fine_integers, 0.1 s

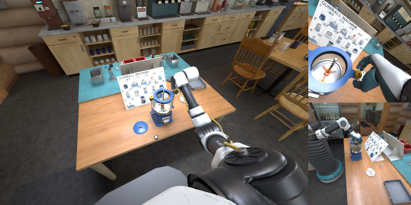R 554 -427 288, 0 1 -100, 98 -20 0, 35, tips 15 22 124, 23 72 125, 7 72 125, -10 40 64, -22 40 57. Base. Head -25 48. Camera 62 -39 839, 61 -28 -74, -42 -91 0
55379,-42654,28795,-24274,-19889,-61,3535,1548,2165,12447,2346,7171,12542,676,7230,12498,-985,4017,6394,-2155,3969,5714,0,0,0,-4347,8377

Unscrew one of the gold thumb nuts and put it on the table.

55488,-42679,28797,-28676,-12810,-13,3525,1558,2164,12439,2323,7168,12541,689,7291,12564,-987,4018,6523,-2172,3952,5877,4,-19,-3,-4321,8389
